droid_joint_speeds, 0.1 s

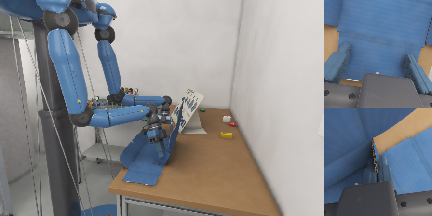R joints -34 1 93 -28 -90 59, 453 -89 53, 32 -35 -88, -46 -87 17, 6. L joints 19 4 85 23 -99 -113, 429 243 20, -4 -42 -91, -100 10 0, 94. Torso joints 809. Base. Camera 512 -944 507, -8 96 -25, 100 9 3

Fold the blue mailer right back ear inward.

[-0.11, 0.31, -0.45, -0.19, -0.34, 0.54, 1.00, 0.00, 0.00, 0.00, 0.00, 0.00, 0.00, 0.00, 0.000, 0.000, 0.000, 0.00]
